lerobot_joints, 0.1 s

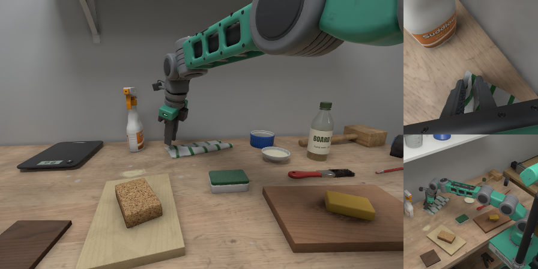R joints -26 57 14 33 0 54 -38, 738 335 921, 33 17 -93, 86 -45 23, 22. Torso joints 530. Camera 47 280 1150, 95 -8 -30, -9 -100 -1
{"j1.pos": -26.2, "j2.pos": 57.2, "j3.pos": 13.9, "j4.pos": 33.1, "j5.pos": -0.3, "j6.pos": 54.1, "j7.pos": -38.0, "grip.pos": 20, "t1.pos": 530.0}

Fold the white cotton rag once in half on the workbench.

{"j1.pos": -25.6, "j2.pos": 55.1, "j3.pos": 13.5, "j4.pos": 34.0, "j5.pos": 0.9, "j6.pos": 56.4, "j7.pos": -34.9, "grip.pos": 23, "t1.pos": 530.0}
